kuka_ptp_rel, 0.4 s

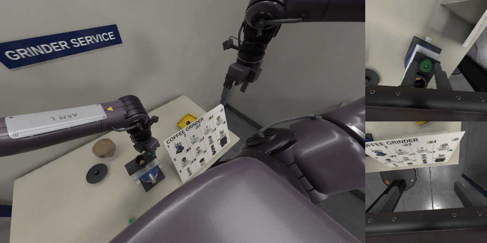R joints 28 140 -16 126 -77 47 112, 283 -427 464, 0 0 -100, 0 -100 0, 110. L joints 105 -5 -113 90 -66 15 -63, 406 -86 224, 0 0 -100, -93 -36 0, 32. Torso joints 805. Base. Camera 115 -51 751, 50 -39 -77, -62 -79 0

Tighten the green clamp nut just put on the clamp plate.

R: PTP_REL {A1 0.09, A2 -0.27, A3 -0.27, A4 0.24, A5 0.19, A6 -0.39, A7 0.24}
L: PTP_REL {A1 -3.32, A2 0.99, A3 3.27, A4 -1.00, A5 -3.96, A6 -2.84, A7 49.36}
SET_torso({t1 2.4})
